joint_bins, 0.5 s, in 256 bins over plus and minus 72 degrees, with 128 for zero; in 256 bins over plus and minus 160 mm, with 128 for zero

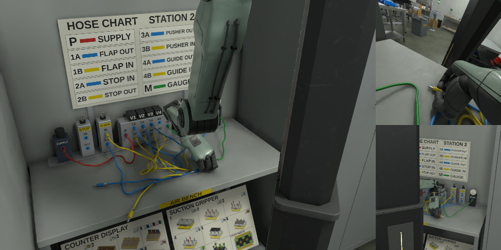R joints 57 18 57 -24 -105 169, 200 -389 -2, -17 -24 -96, -77 64 -2, 0, tips 22 44 128, 25 67 130, 8 53 76, -14 50 68. Torso joints 823. Base. Camera -57 642 733, 28 -84 -46, -95 -32 0

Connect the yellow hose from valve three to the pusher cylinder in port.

125 124 148 119 117 120 0 128 128 128 128 128 128 128 128 127 128 130 126 128 128 128 128
